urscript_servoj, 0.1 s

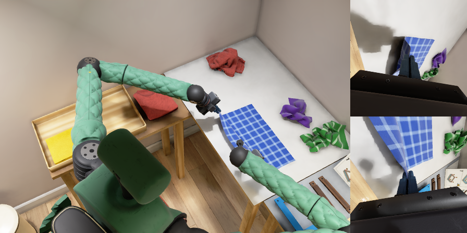R joints 78 44 -99 130 39 -94 19, 645 -140 98, 53 -19 -83, 78 -28 56, 2. L joints 77 56 -93 117 -124 51 -41, 764 187 99, 47 -32 -82, 78 -28 56, 2. Torso joints 690. Base. Camera -155 -438 1620, 40 41 -82, 68 -74 -4
servoj([1.3675, 0.7726, -1.7266, 2.2774, 0.6890, -1.6356, 0.3312]) # right
rq_move(250) # right
servoj([1.3370, 0.9779, -1.6172, 2.0411, -2.1605, 0.8965, -0.7227]) # left
rq_move(250) # left
set_torso([0.690])
set_base([0.000, 0.000, 0.0000])

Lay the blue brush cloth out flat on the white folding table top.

servoj([1.3324, 0.7533, -1.7633, 2.2957, 0.5927, -1.6666, 0.3779]) # right
rq_move(253) # right
servoj([1.2794, 1.0078, -1.6137, 2.0731, -2.2790, 0.8428, -0.6713]) # left
rq_move(242) # left
